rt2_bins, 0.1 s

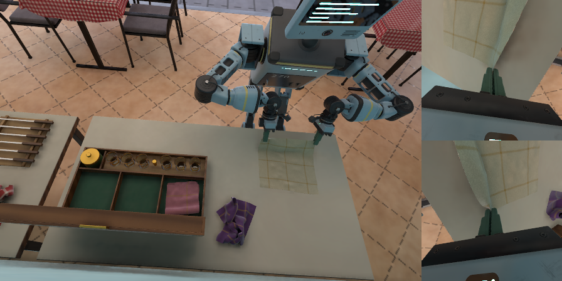R 443 -126 70, 44 6 -90, 90 -2 43, 2. L 441 134 73, 44 -6 -90, -90 -1 -44, 2. Base. Camera 1031 -432 1022, -50 3 -86, -5 100 6

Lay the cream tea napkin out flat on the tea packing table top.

0 122 128 123 128 130 130 255 121 127 122 128 129 128 255 128 128 128
